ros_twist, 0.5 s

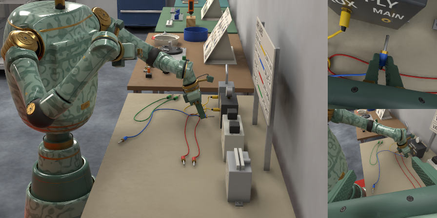R 429 -128 390, -14 90 -40, 97 21 13, 110. L 547 270 52, 34 14 -93, 38 -92 0, 14. Base. Camera 1245 -1532 851, -41 83 -37, 90 44 0

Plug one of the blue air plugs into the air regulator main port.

right_twist: {linear: {x: 0.000, y: 0.000, z: 0.000}, angular: {x: 0.00, y: 0.00, z: 0.00}}
right_gripper: {position: 0.110}
left_twist: {linear: {x: 0.000, y: 0.002, z: 0.000}, angular: {x: 0.00, y: 0.00, z: 0.01}}
left_gripper: {position: 0.000}
cmd_vel: {linear: {x: 0.000, y: 0.000}, angular: {z: 0.000}}
